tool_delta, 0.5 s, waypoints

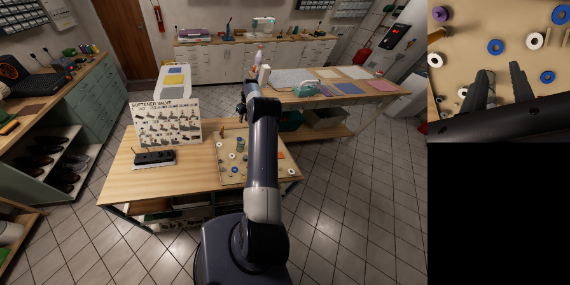R 187 586 703, 0 100 -1, 89 1 45, 30. Base. Head -8 49. Camera 755, 0 75 66, 100 0 0

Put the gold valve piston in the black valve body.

R502495500500500500500 B518604500 E499500
